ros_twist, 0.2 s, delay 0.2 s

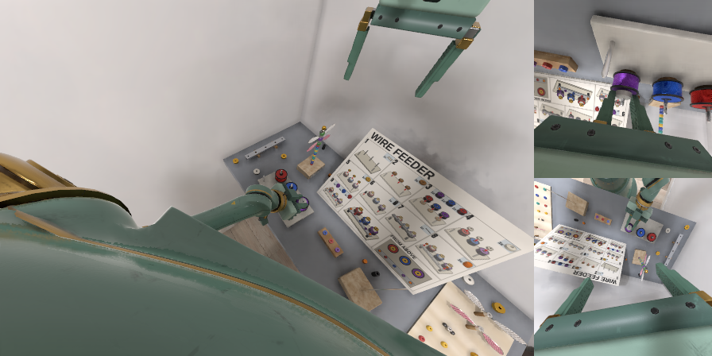R 474 -11 474, 0 0 -100, 0 100 0, 110. L 402 45 64, 59 -50 -64, 64 77 0, 26. Base. Head 27 57. Camera 103 31 642, 48 24 -84, 45 -89 0

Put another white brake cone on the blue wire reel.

right_twist: {linear: {x: 0.000, y: 0.000, z: 0.000}, angular: {x: 0.00, y: 0.00, z: 0.00}}
right_gripper: {position: 0.110}
left_twist: {linear: {x: 0.000, y: 0.000, z: 0.000}, angular: {x: 0.00, y: 0.00, z: 0.00}}
left_gripper: {position: 0.038}
cmd_vel: {linear: {x: 0.000, y: 0.000}, angular: {z: 0.00}}
head: {pan: -0.04, tilt: 0.00}
